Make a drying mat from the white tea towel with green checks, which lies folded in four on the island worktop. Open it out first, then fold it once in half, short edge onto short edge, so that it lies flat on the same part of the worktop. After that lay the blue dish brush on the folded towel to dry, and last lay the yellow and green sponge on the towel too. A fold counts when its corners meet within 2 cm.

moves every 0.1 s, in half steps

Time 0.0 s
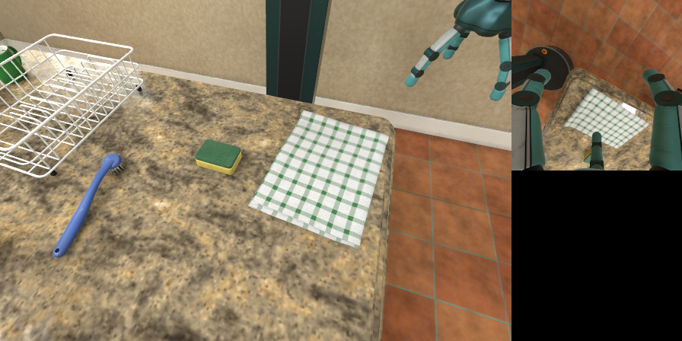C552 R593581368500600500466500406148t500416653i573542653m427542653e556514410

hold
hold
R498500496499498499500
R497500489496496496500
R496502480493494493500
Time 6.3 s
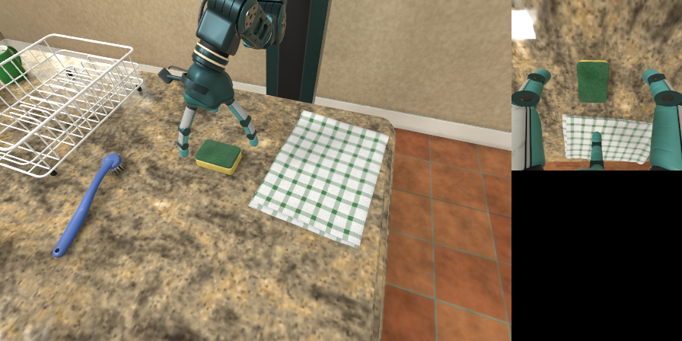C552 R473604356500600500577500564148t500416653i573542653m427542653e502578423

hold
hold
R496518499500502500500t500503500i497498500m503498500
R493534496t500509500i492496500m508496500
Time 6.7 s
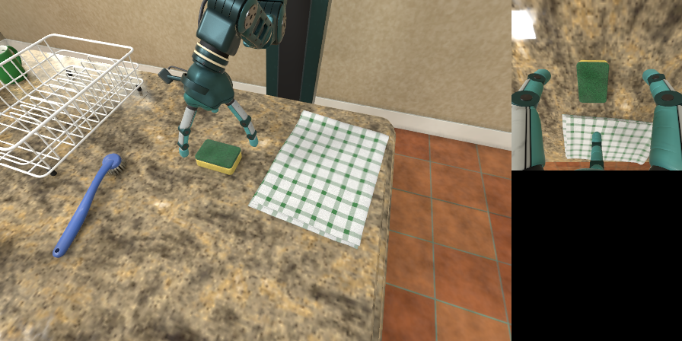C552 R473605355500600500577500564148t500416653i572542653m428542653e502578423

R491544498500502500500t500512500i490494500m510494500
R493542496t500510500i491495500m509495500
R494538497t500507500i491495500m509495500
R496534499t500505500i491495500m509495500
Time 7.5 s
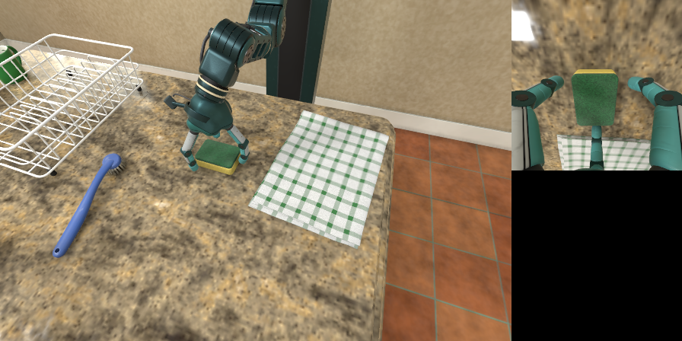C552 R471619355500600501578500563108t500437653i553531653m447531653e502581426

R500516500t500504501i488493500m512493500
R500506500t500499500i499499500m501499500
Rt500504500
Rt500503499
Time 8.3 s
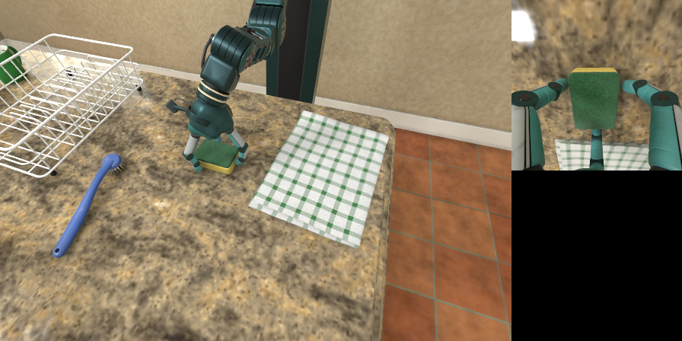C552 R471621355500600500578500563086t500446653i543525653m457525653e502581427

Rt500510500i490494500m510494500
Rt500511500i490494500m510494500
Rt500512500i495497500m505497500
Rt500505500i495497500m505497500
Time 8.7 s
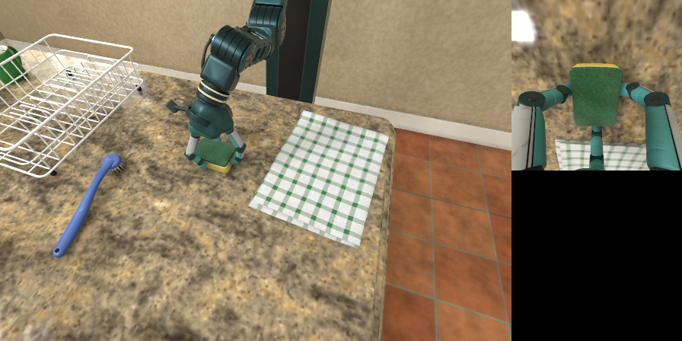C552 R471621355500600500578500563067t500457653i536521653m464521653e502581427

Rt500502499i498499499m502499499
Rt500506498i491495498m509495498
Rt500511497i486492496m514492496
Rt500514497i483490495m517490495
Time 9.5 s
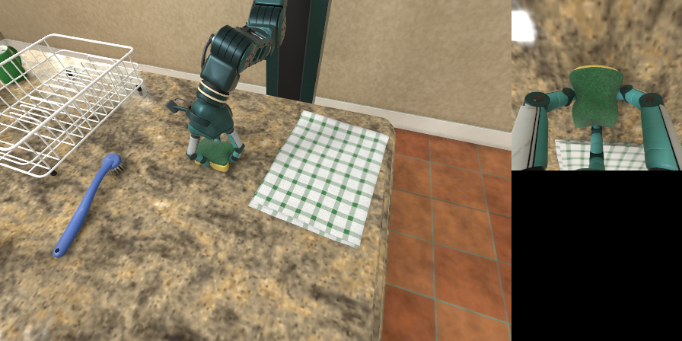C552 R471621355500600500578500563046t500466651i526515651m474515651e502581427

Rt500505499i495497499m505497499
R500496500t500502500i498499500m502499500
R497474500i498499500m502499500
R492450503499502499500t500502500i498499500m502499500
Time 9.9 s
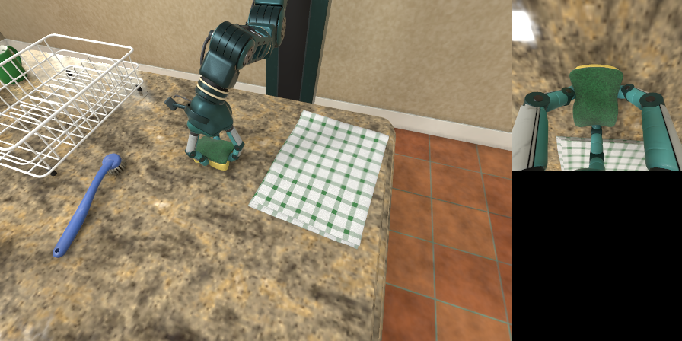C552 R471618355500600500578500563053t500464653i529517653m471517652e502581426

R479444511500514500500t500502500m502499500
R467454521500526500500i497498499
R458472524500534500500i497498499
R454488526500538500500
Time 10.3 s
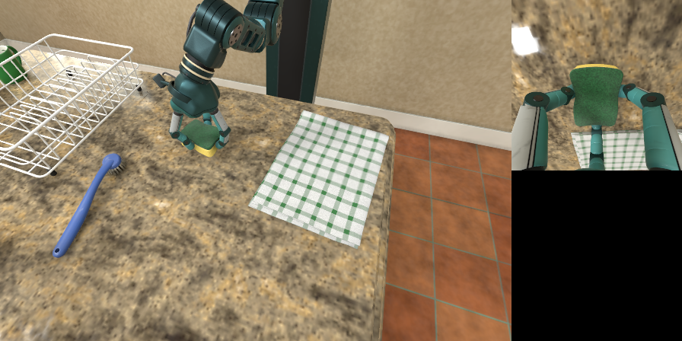C552 R464610359500600500588500547057t500462653i531518653m469518653e499579425

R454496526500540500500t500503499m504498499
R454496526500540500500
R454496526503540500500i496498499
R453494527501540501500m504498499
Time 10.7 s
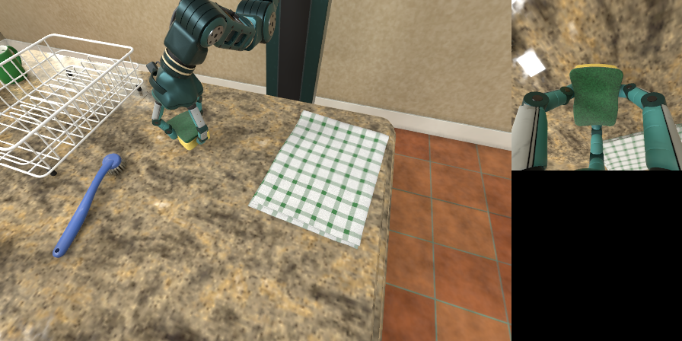C552 R455609364500600500598500520058t500461653i532518653m469518653e495577425

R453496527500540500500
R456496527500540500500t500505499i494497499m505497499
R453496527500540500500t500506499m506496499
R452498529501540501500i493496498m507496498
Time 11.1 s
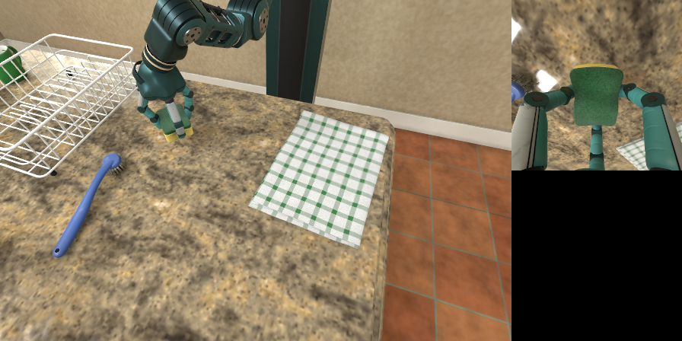C552 R445609370500600499600500492058t500462653i532518653m469518653e490574424

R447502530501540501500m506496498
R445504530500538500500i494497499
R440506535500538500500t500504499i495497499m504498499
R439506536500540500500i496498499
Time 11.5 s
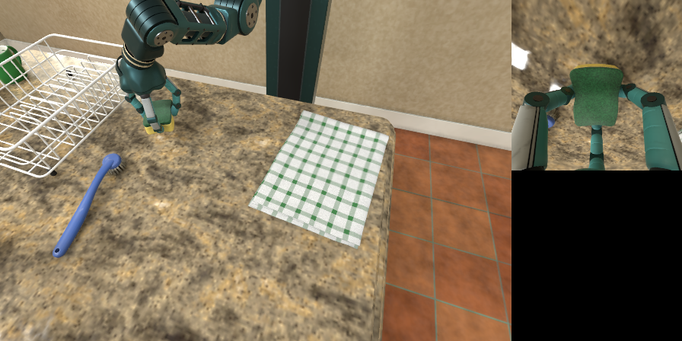C552 R434610376500600500594500465057t500462653i531518653m469518653e484571425

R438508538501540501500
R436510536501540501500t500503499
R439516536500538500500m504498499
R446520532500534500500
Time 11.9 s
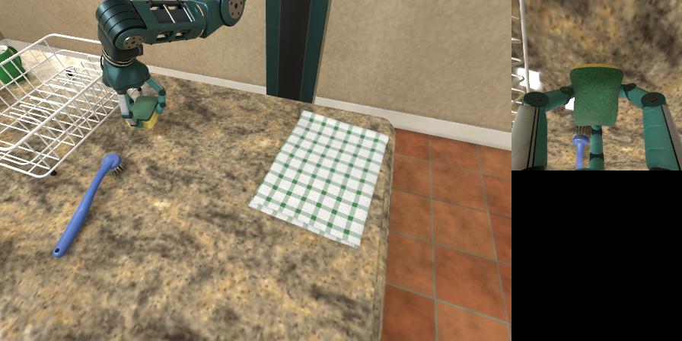C552 R421612384500600500580500440058t500461653i532518653m469518653e475565425

R464530521500522500500t500506499i494496499m506497499
R483536509500510500500t500508499i491495498m508495498
R496538502t500508498m509495497
R500532500m508496498
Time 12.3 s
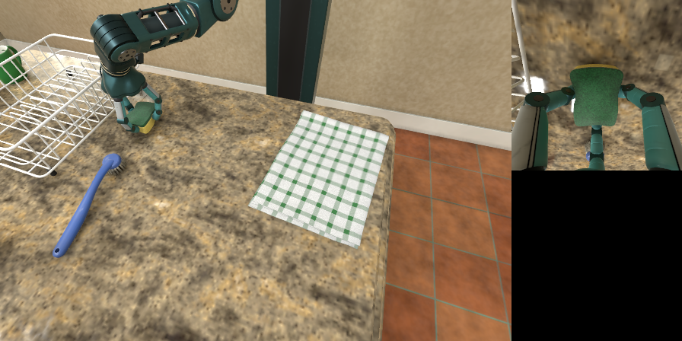C552 R417619386500600500575500434054t500463653i530517653m470517653e472562426

R500520500t500504499i494497498m506497498
Ri495497498m504498499
R500500500t500503500i496498499
Rt500503499m503498499
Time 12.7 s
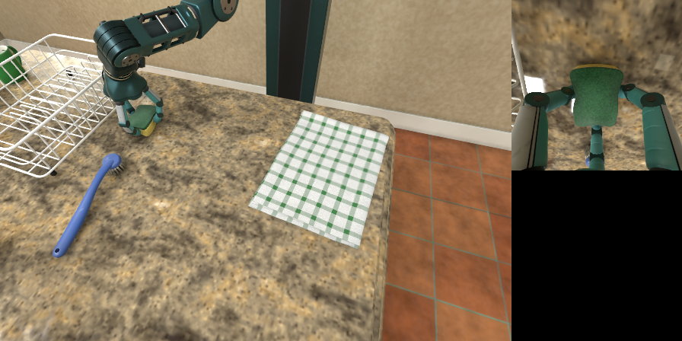C552 R417621386500600500576500434056t500462653i531518653m470518653e472563426

Rt500503499i497498499
Rt500498500i501501500m499501500
Rt500489500i510506500m490506500
Rt500484500i515509500m484509500
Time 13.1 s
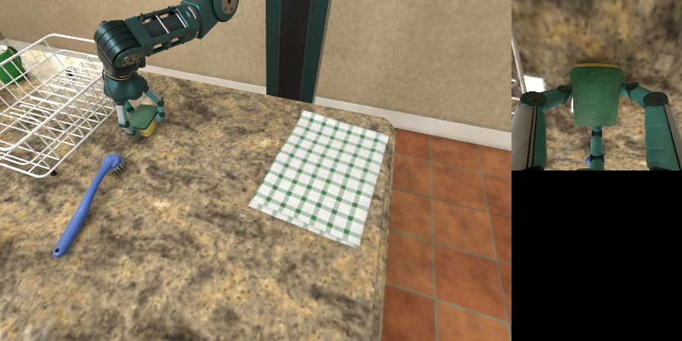C552 R418621386500600500576500435071t500455653i537521653m463521653e472563426

Rt500486499i514508499m485509499
Rm490506499
Rm496502499
Rt500499500i501501500m499500500
Rt500501500
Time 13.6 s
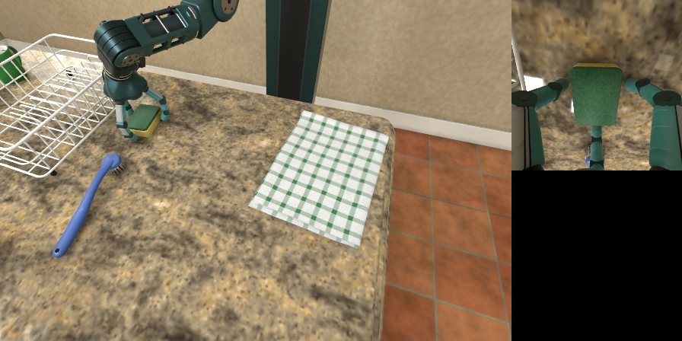C552 R418621386500600500576500435096t500444652i549528653m451528652e472563426

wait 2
R500474500
R503446500
R513424495500494500500
R531424490500488500500
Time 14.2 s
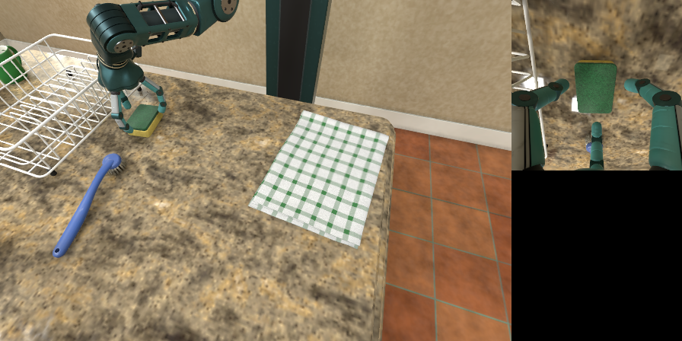C552 R418612386500600500576500435096t500444652i548528653m451528652e472563426

R556444481500476500500
R575472474500466500500
R588490473501460499500
R588492473501460499500
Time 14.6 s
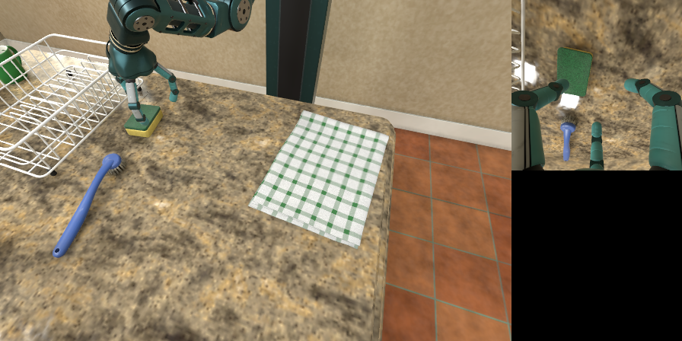C552 R432604381500600500588500453096t500444652i548528653m451528652e481570425

R587492471500460500500
R585492473500460500500
R584496474501460499500
R581498474501460499500
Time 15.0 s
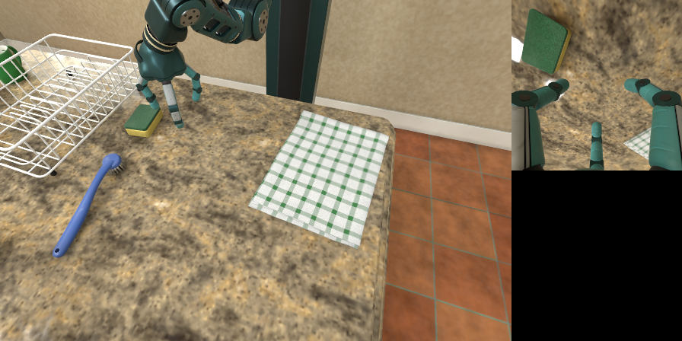C552 R449602376500600500598500480096t500444652i548528653m451528652e491576425

R580502473500460500500
R577502473500460500500
R573506475500460500500
R573506475500462497500
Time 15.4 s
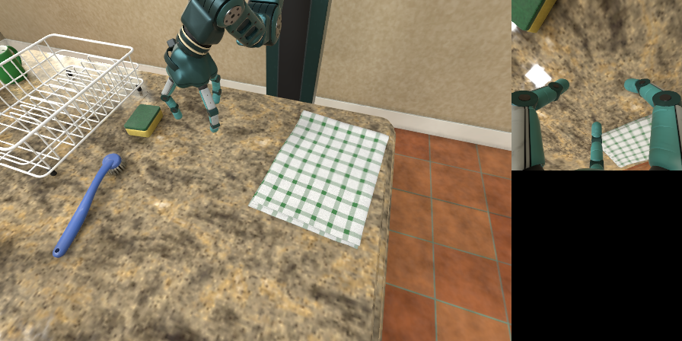C552 R463603371499600500600501505096t500444652i548528653m451528652e500579425

R574506476500462497500
R574504476499460499500
R574506476500460500500
R574506476500460500500
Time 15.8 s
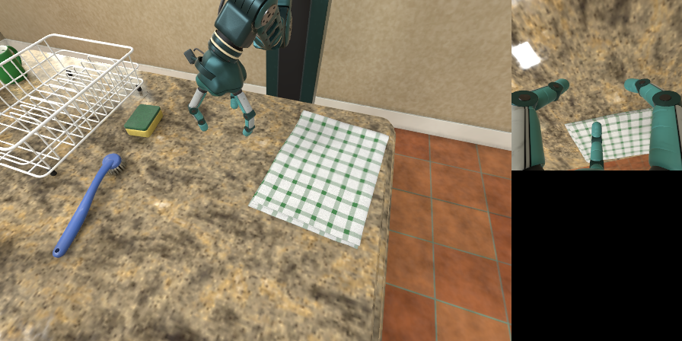C552 R480604365500600500593500536096t500444652i548528653m451528652e507582426

R574506476500460500500
R573506475499460499500
R575506474499460499500
R574504476499462499500
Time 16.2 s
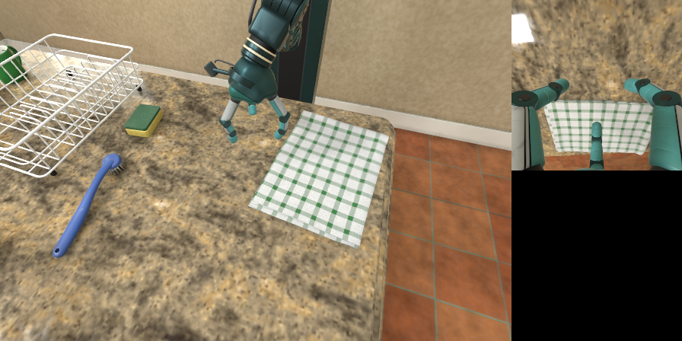C552 R496605360500600500580500560096t500444652i548528653m451528652e514583426

R574506476500460500500
R574506476500460500500
R573506475500460500500
R573504475499462499500
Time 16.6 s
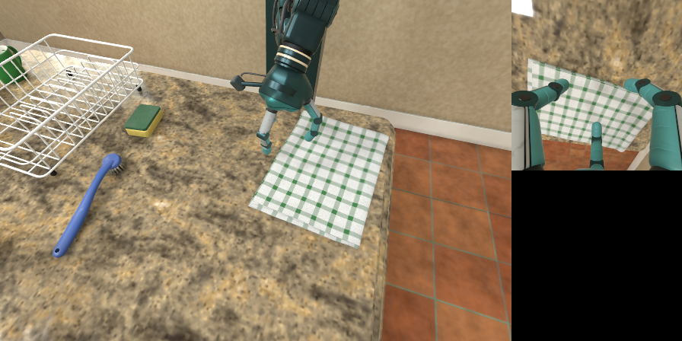C552 R511607355499600500560500580096t500444652i548528653m451528652e520582426

R574504476500460497500
R574506476500460497500
R571506476500462500500
R567504478500464500500
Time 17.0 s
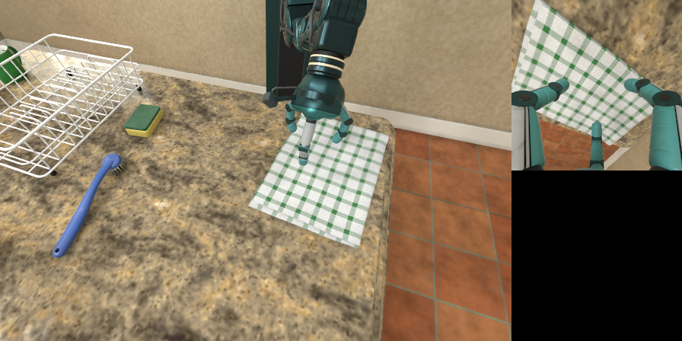C552 R526608350500600501535500594096t500444652i548528653m451528652e525581424

R555504482499470499500
R539502487499478499500
R520502494
R507500498
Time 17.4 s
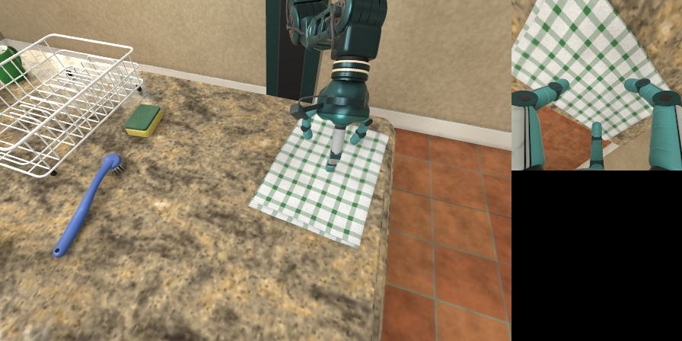C552 R535608347500600500519500598096t500444652i548528653m451528652e528579423

R500500500
hold
R500504500
R497522500
R497540500
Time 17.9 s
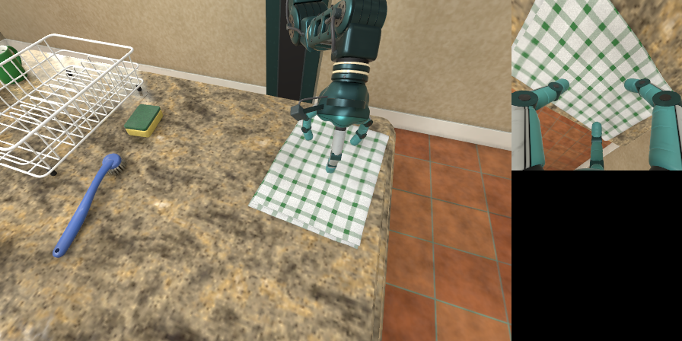C552 R535610347500600500520500598096t500444652i548528653m451528652e528579424

R499534501
R500514500
hold
R500502500
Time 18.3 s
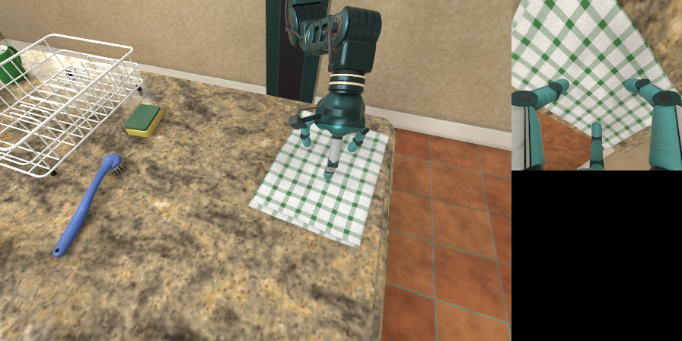C552 R534614347500600500520500598096t500444652i548528653m451528652e528581425

R500522500
R500544500
R499546501
R500532500
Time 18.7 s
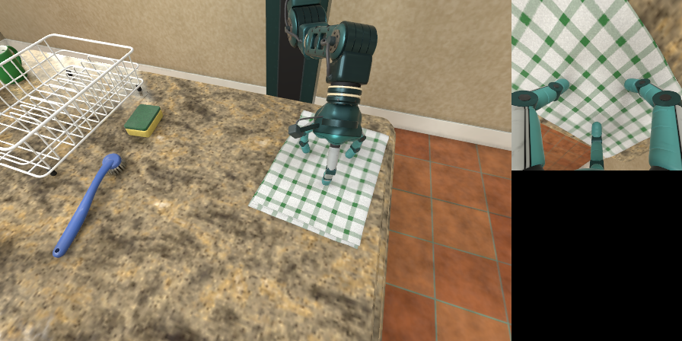C552 R535620347500600500520500598096t500444652i548528653m451528652e528582427

R500516500
R500506500
hold
hold
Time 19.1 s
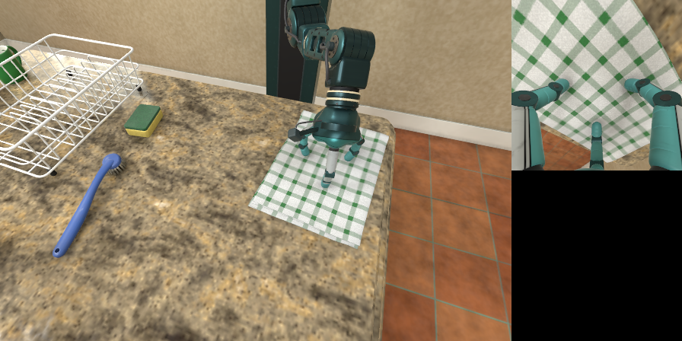C552 R534622347500600500520500598096t500444652i549528652m451528652e528583427

R485504508500512500500
R471504517500524500500
R460506523500534500500
R457504526500538500500m501499500
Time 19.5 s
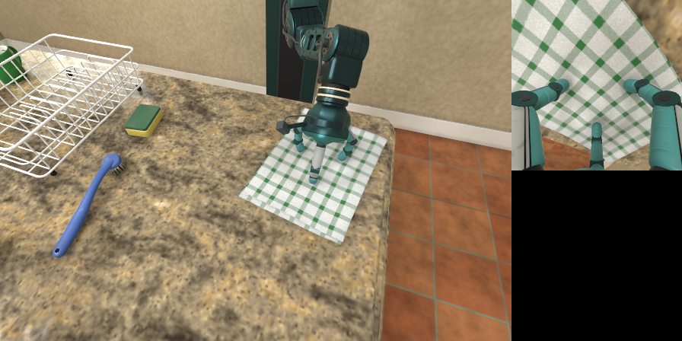C552 R529622350500600500536500593095t500444652i547527652m451529652e526584428

R454504526500540500500
R454506526500540500500m502499500
R454506526500540500500i502501500
R453506527500540500500
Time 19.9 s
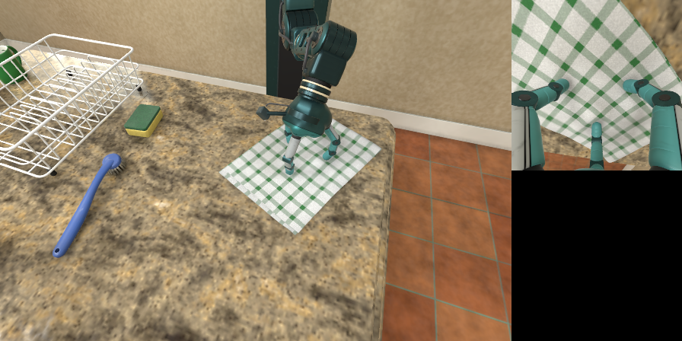C552 R520622355500600499560500580094t500444652i546527652m451528652e524586431

R453506530501540501500i503502500m502499501
R450506536501540501500i504502500
R446504540500540500500
R442506545500540500500i504502500m503498500
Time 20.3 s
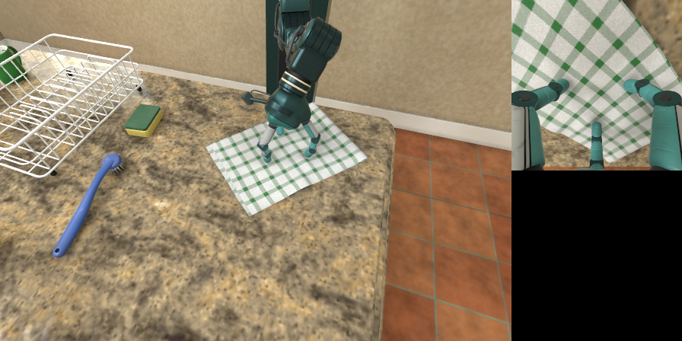C552 R510622362500600499580500560095t500444652i547527652m451528653e521589434

R440506550501542501500i504502501
R441506552501540501500i504502501
R440504553501538501500
R440506553501538501500
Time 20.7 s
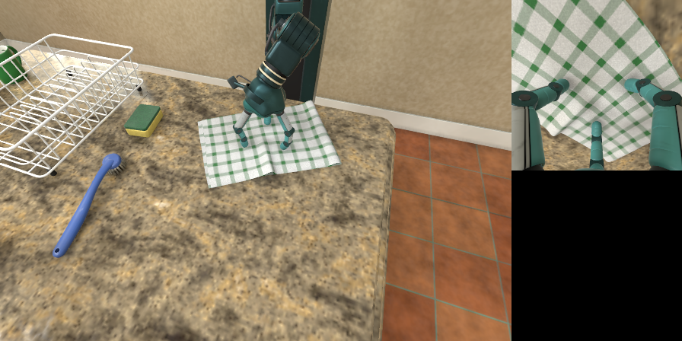C552 R498622372500600499593500536095t500444652i549528652m453527653e517592438

R443506556501534501500
R446506559500530500500
R447506560500524500500m500500501
R449506561501522501500m499500500
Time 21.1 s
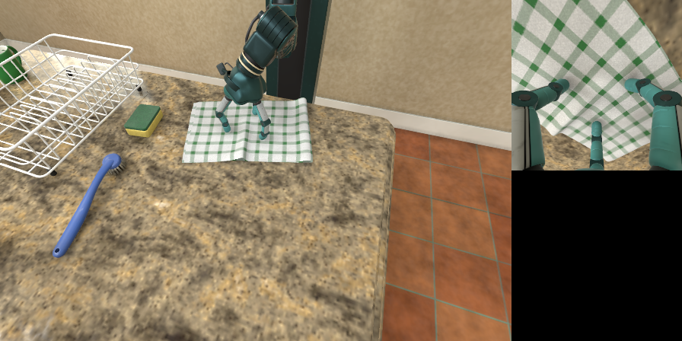C552 R488622383500600499599500517095t500444652i549528652m453527653e513595444

R453506563501518501500
R454506564501516501500
R458506557501514501500
R464506548501512501500
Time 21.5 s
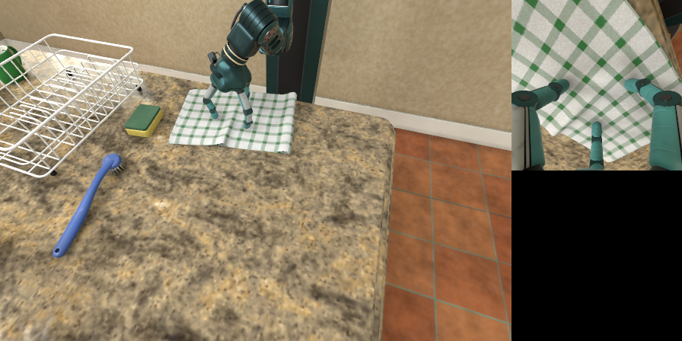C552 R479622394500600500600500506095t500444652i549528652m452528652e510598450

R478504529
R491506513
R499506504500500500500
hold
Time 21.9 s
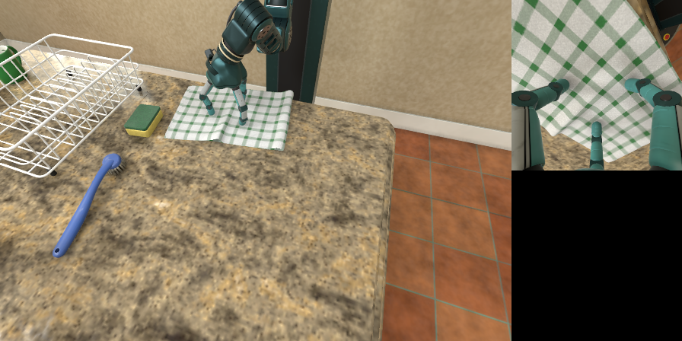C552 R477622397500600500600500504095t500444652i549528653m452528652e509598452

Ri501501500
Rm499500500
R499502501t500503500i499499500m502499500
R491484498496494504500t500509500i493496500m508496500
R480462492492488506500t500512500i490494500m511494500
R458448480490488505500t500512500i490494500m510494500
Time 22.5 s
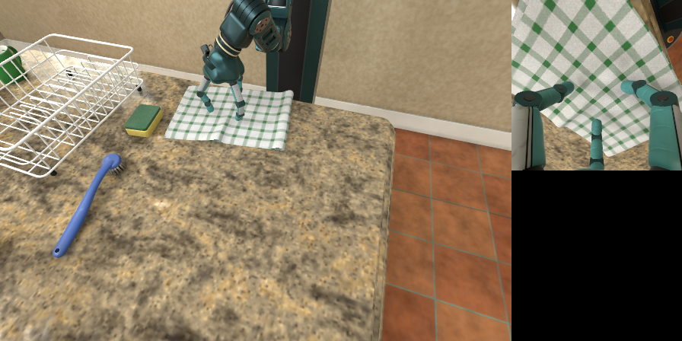C552 R475619396498600497600502508082t500452652i544525652m458524652e509598452

R437448471493492505500t500512500i490494500m510494500
R418466462499502501500t500512500i490494500m510494500
R409486457504510498500t500506500i490494500m510494500
R405498456506514497500t500505500i496497500m504497500
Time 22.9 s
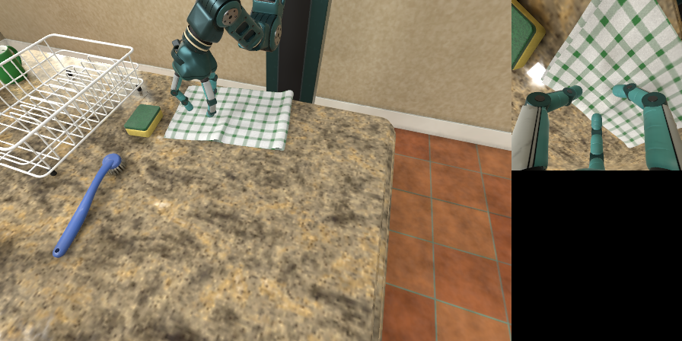C552 R457612388498600497600502507052t500466652i530518652m471517652e500592443

R411500458506512497500i496497500m503498500
R428498466506510497500t500504499i496498499m503498499
R448498477504508498500t500509497i489494496m511494496
R473500485500506500500t500501500i498499500m502499500
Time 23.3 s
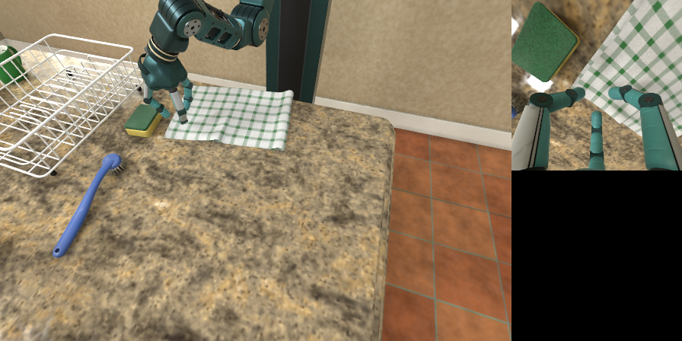C552 R445612382501600501600499501042t500471651i526515651m475515651e491583434

Rt500498501i502501501m498501501
hold
hold
R500518500
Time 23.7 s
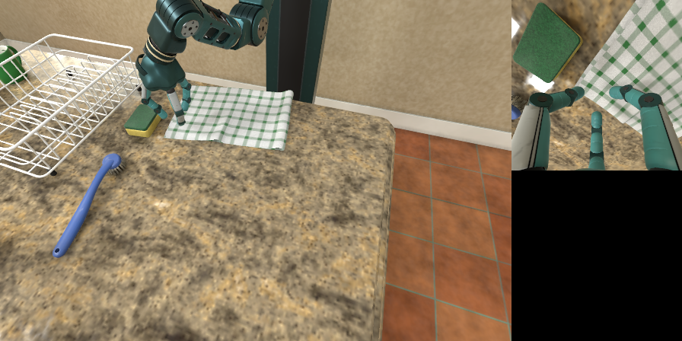C552 R444612382500600500600500500045t500469652i527516652m473515652e490583433

R500532500
R500528500
hold
hold
R500502500
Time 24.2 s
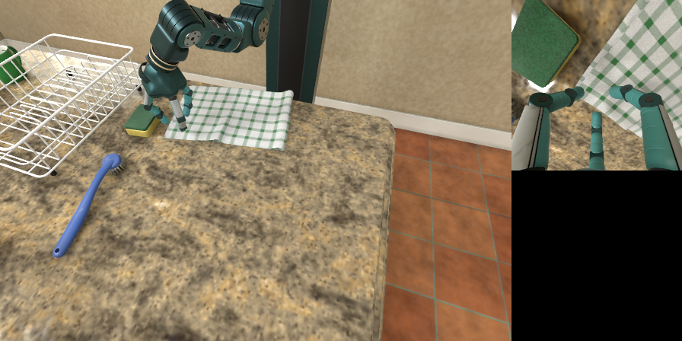C552 R443616381500600500600500500046t500469652i527516652m473516652e491584435

R500518500
R500534500
R500534500
R500524500
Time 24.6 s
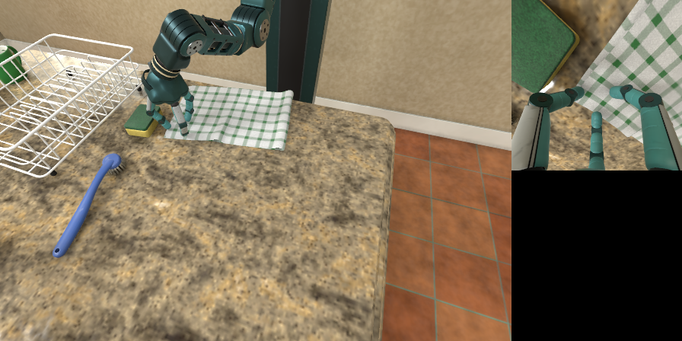C552 R443621382500600500600500500046t500469652i527516652m473516652e491585436

R500512500
hold
hold
hold
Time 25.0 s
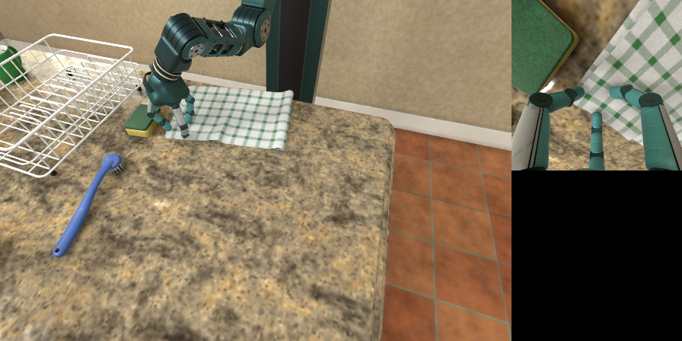C552 R443622381500600500600500499046t500469652i527516652m473516652e492585436

Rt500504500i496498500m504498500
hold
hold
Rt500504500i496498500m504498500
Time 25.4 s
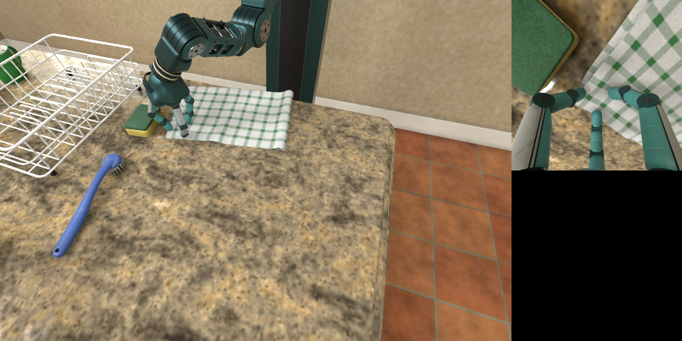C552 R443622382500600500600500499040t500472652i525514652m476514652e492585436

Ri496498500m504498500
Rt500504500m504498500
Rt500504500i496498500m504498500
Ri496498500m504497500
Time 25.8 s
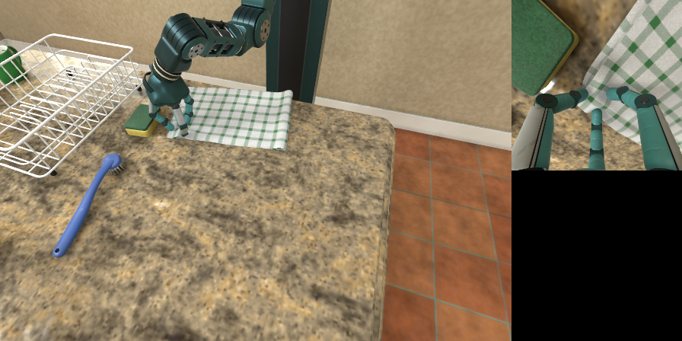C552 R443622382500600500600500500032t500477652i522513652m479512653e492585436

Rt500504501i496498500m505497500
Rt500504501i496497500m505497500
Rt500504501i495497500m505497500
Rt500506500i495497500m505497500
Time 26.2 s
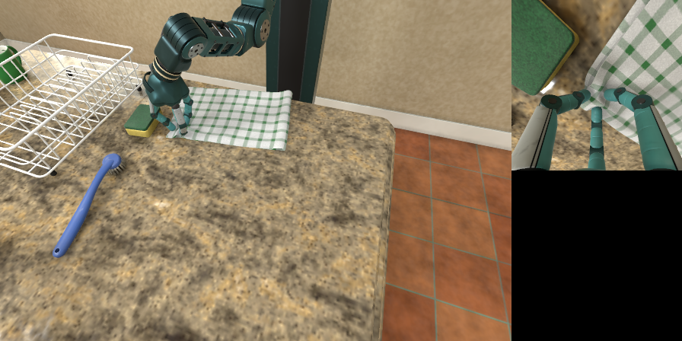C552 R443622381500600500600500500024t500480653i519511653m484509653e492585436

Rt500506499i495497499m506497499
Rt500507499i495497499m506496499
Rt500501499i495497499m506496499
Ri496498500m505497499
